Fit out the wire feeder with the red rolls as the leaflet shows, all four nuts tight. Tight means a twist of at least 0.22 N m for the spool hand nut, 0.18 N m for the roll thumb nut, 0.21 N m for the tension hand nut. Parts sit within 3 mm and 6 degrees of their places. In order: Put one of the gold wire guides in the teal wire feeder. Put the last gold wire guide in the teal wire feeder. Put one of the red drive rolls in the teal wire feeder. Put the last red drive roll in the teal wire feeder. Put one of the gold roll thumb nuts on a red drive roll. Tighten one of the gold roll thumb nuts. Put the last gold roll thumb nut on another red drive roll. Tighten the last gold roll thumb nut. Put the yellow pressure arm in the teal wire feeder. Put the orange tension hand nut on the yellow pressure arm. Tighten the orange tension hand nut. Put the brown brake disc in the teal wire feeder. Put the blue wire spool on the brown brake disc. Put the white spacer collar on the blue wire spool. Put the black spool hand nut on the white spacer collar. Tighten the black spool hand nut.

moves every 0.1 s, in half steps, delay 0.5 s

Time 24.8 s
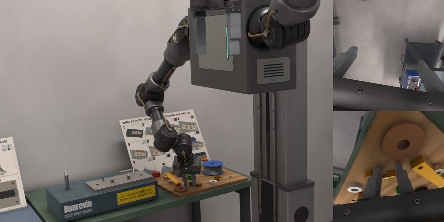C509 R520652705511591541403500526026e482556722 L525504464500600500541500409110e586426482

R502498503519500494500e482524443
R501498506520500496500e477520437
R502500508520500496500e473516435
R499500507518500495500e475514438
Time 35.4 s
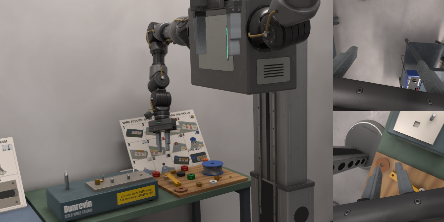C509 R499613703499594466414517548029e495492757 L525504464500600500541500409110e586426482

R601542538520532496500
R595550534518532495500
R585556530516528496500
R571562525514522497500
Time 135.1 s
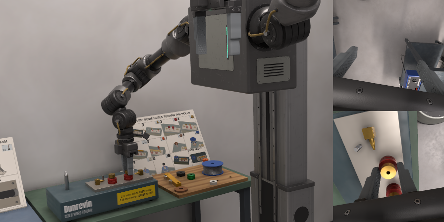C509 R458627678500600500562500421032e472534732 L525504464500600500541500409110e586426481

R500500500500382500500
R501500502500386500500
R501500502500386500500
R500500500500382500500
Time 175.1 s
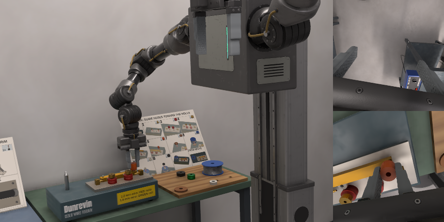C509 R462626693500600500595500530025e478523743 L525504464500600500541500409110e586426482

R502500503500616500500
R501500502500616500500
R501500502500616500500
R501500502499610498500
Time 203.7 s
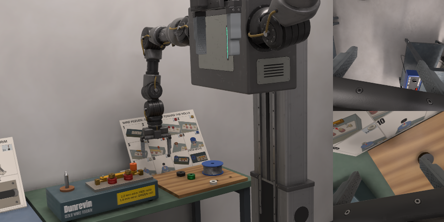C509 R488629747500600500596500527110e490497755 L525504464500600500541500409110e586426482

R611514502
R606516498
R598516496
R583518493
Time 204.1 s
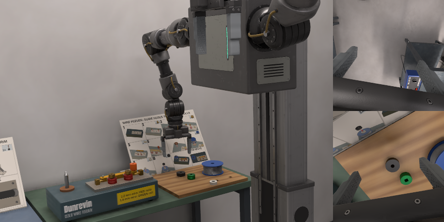C509 R512631751500600500596500527110e492502755 L525504464500600500541500409110e586426482

R559518495e537542497
R537518496e530526500
R517512497
R506506499
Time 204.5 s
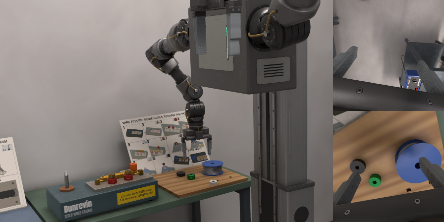C509 R535634751500600500596500527110e496516755 L525504464500600500541500409110e586426482

hold
hold
hold
R499512498
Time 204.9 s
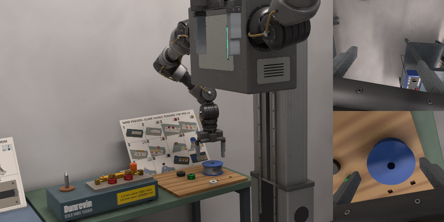C509 R548638750500600500596500527110e503525754 L525504464500600500541500409110e586426482

R498526497
R499538494
R499544498
R502546499
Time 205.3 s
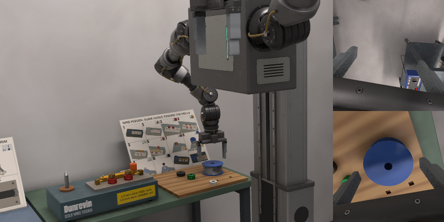C509 R549639750500600500596500527110e504526754 L525504464500600500541500409110e586426482

R501542502
R500532500
R500522500
R500510500
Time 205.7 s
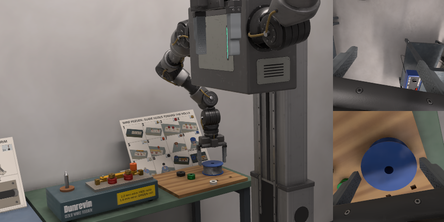C509 R549645749500600500596500527110e505529753 L525504464500600500541500409110e586426482

R500504500
hold
R500500500500500500460
R500498500500500500460
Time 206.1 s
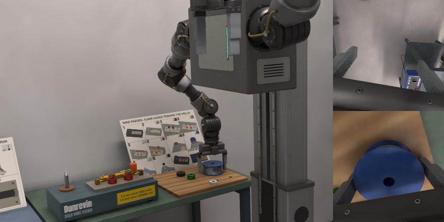C509 R549653749500600500596500527110e508536750 L525504464500600500541500409110e586426482

R500500500500500500460
R500500500500500500490
R500500500500500500490
R500500500500500500490
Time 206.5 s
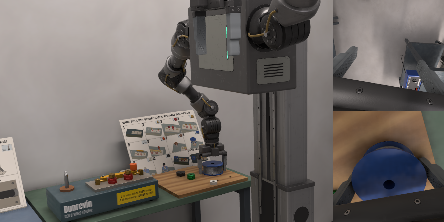C509 R549654749500600500596500527110e508537750 L525504464500600500541500409110e586426482

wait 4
R491484496
R478470494
R457456489
R438446479
R419444469
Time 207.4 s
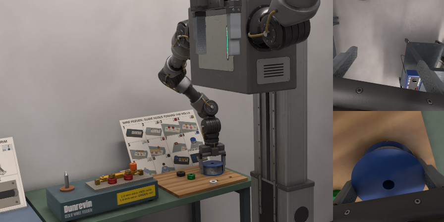C509 R549654750500600500596500527097e508537750 L525504464500600500541500409110e586426482

R408448466
R403456465
R403458465
R403458462
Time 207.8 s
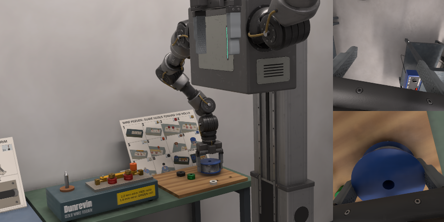C509 R545650748500600500596500527097e504532751 L525503465500600500541500409110e586426482

R403458460
R405460457
R404462455
R403464453
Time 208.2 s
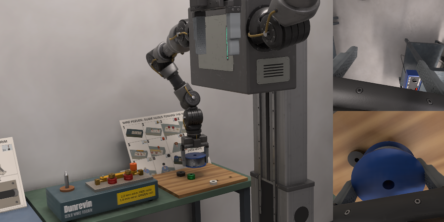C509 R526640742500600500596500527097e495516754 L525504464500600500541500409110e586426482

R403464453
R405464452
R407466451
R405466448
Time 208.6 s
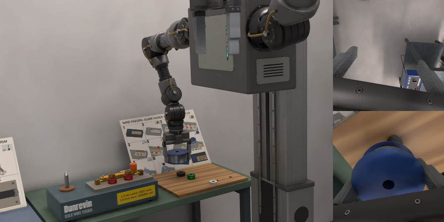C509 R506633734501600500596499527097e490504755 L525504465500600500541500409110e586426482

R405468445
R407468444
R409470443
R409470443e457530469
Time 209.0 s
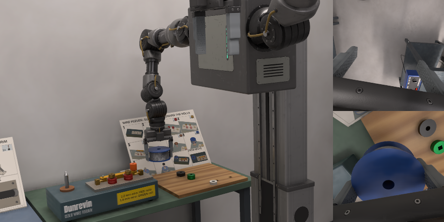C509 R484626724501600500596499527097e487500754 L525504465500600500541500409110e586426482

R411472442e453530464
R407470440e449532457
R413472438e447530454
R411472435
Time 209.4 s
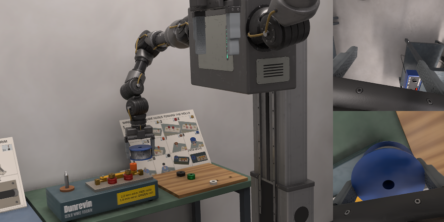C509 R467621714501600500596499527097e483503751 L525504465500600500541500409110e586426482

R413476434
R415478433
R414478431
R416478430
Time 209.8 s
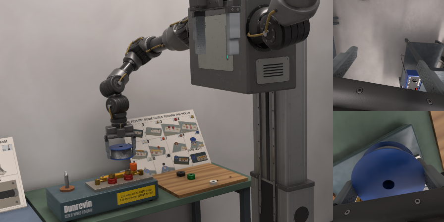C509 R448616702501600500596499527097e474510744 L525504465500600500541500409110e586426482

R419482428e441506418
R419488428e443500413
R424494433e450498414
R435502440e459504418
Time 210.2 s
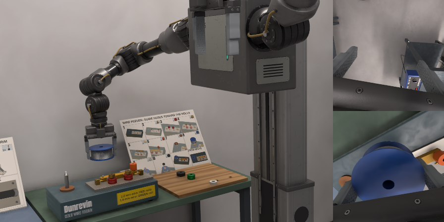C509 R427612687501600500596499527097e459518728 L525504464500600500541500409110e586426482

R450508452e470508430
R470514471e483510452
R486514487e492508473
R496508497e496504489
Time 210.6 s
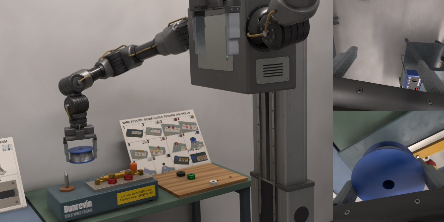C509 R409610673501600500596499527097e447519710 L525504464500600500541500409110e586426482

Re499500498
hold
hold
hold
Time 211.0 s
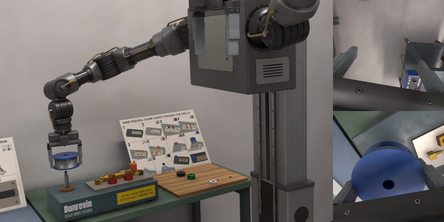C509 R400613664501600500596499527097e443521700 L525504464500600500541500409110e586426482

hold
hold
R503490498
hold
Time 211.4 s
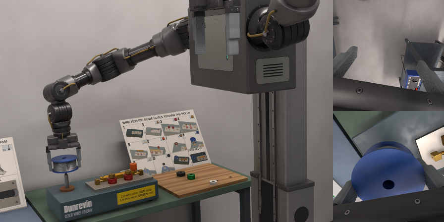C509 R399615664500600500596500527097e443522698 L525504464500600500541500409110e586426482

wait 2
R503494501
R501498502
R501502502
R502504499
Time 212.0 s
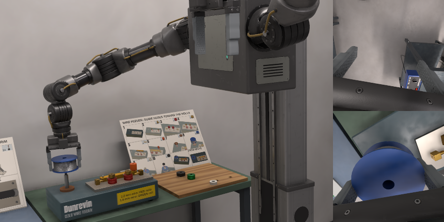C509 R400615664500600500596500527097e443522699 L525504464500600500541500409110e586426482

R503504498
R502504499
R502502499
R502502499
R502504499
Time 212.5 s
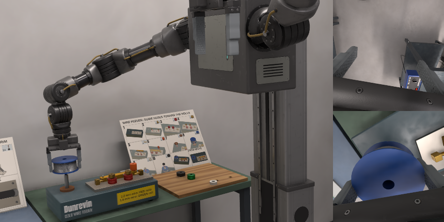C509 R400616664500600500596500527097e443522698 L525504464500600500541500409110e586426482

R503504501
R503504501
R502502499
R502502499
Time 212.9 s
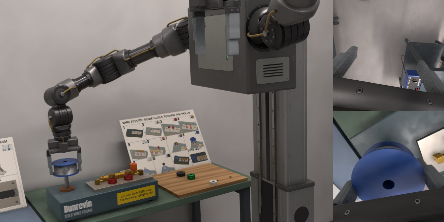C509 R400619664500600500596500527097e443524697 L525504464500600500541500409110e586426482

hold
hold
R502490499
hold
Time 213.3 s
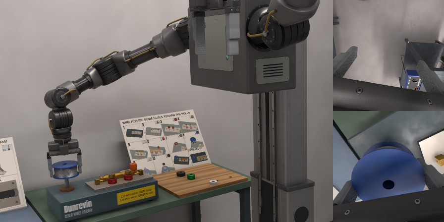C509 R400621664500600500596500527097e444525697 L525504464500600500541500409110e586426482

R502492499
R502504499
R502516499
R502526499
R502530499
R503530501
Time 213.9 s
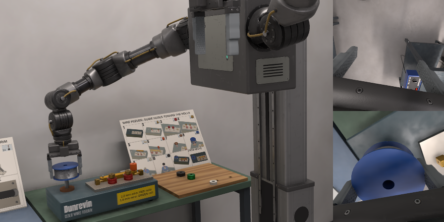C509 R400622664500600500596500527097e444526696 L525504464500600500541500409110e586426482

R502524499
R503514501
R502508499
R502500499
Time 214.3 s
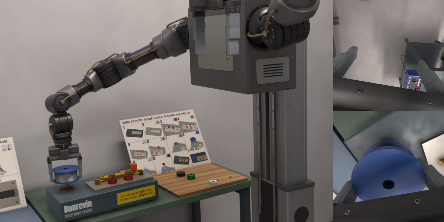C509 R400627664500600500596500527097e444529693 L525504464500600500541500409110e586426482

hold
hold
hold
R500494500
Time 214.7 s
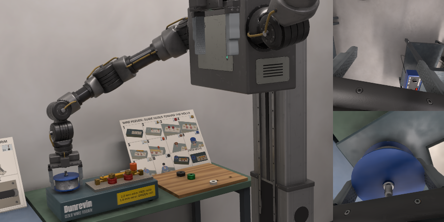C509 R400633664500600500596500527097e445532690 L525504464500600500541500409110e586426482

hold
hold
hold
R502492499
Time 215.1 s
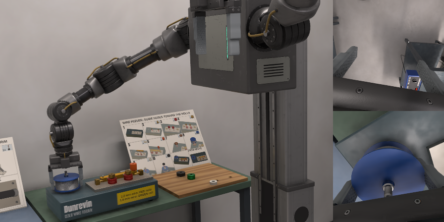C509 R400633664500600500596500527097e445532690 L525504464500600500541500409110e586426482

hold
hold
hold
R502498499500500500512
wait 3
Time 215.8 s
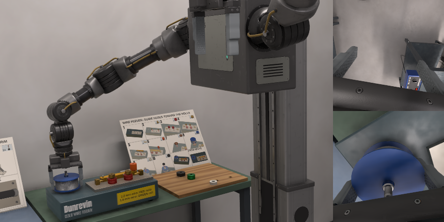C509 R400633664500600500596500527097e445532690 L525504464500600500541500409110e586426482

R499498503
R499484503
R500466500
R502452499
R506448503
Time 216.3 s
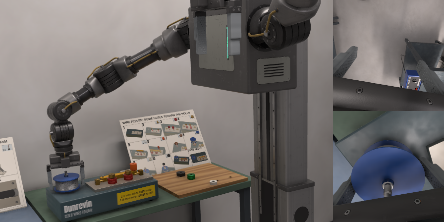C509 R400633664500600500596500527109e445532690 L526504464500600500541500409110e586426482

R517452518
R534462536
R554478557
R569490571
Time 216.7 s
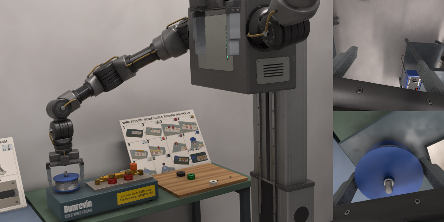C509 R400630664500600500596500527109e444530692 L525504464500600500541500409110e586426482

R579498577
R582504573500500500497
R587508571
R587508566
